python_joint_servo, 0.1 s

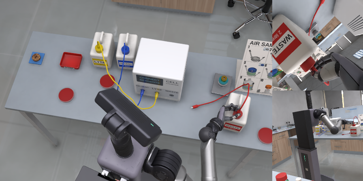R joints 158 135 8 132 -17 49 152, 467 -352 1030, 54 -83 -14, 82 56 -11, 9, tips 12 28 105, 18 51 105, 4 50 106, -11 45 102. Torso joints 846. Base. Camera -214 -244 2538, 36 22 -91, 41 -91 -6
arm.servo_j([2.757, 2.353, 0.146, 2.307, -0.297, 0.863, 2.655])
arm.gripper.move(0.009)
arm.move_thumb(0.012, 0.028, 0.105)
arm.move_index(0.018, 0.051, 0.105)
arm.move_middle(0.004, 0.050, 0.106)
arm.move_ring(-0.011, 0.045, 0.102)
torso.move(0.846)
base.move(0.000, 0.000, 0.000)

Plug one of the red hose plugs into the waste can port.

arm.servo_j([2.746, 2.361, 0.144, 2.305, -0.302, 0.860, 2.658])
arm.gripper.move(0.000)
arm.move_thumb(0.015, 0.052, 0.095)
arm.move_index(0.017, 0.039, 0.101)
arm.move_middle(0.004, 0.042, 0.103)
arm.move_ring(-0.011, 0.044, 0.101)
